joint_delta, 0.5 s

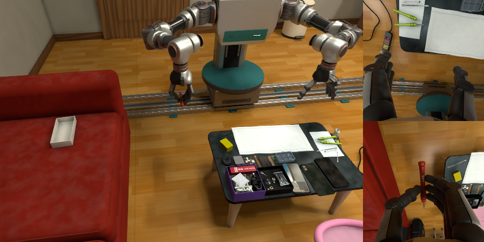R joints 83 53 -68 88 86 -105 -57, 637 -442 522, 0 2 -100, -1 100 2, 7, tips 0 -13 145, 23 11 147, 0 11 147, -23 11 147. L joints 82 31 -75 94 84 -102 152, 641 189 483, 0 0 -100, 0 -100 0, 126, tips 0 76 145, 23 -74 147, 0 -74 147, -23 -74 147. Torso joints 171. Base. Camera 1548 -553 1192, -75 9 -66, 12 99 -1

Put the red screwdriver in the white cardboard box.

R517575497427491492337493t500511496i500494498m500495498r500494497 L499500499499499500500500
